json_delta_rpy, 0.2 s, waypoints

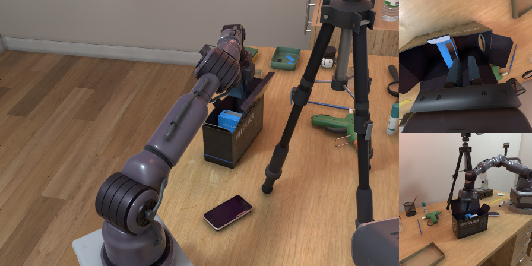R 465 375 915, 15 11 -98, 84 51 18, 15. Camera -150 -553 1627, 37 70 -61, 86 -50 -5

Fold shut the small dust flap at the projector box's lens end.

{"arm": {"position": {"x": 36.9, "y": 23.3, "z": 28.7}, "rotation": {"roll": 7.9, "pitch": -10.2, "yaw": -0.7}, "grip": 0.00}}
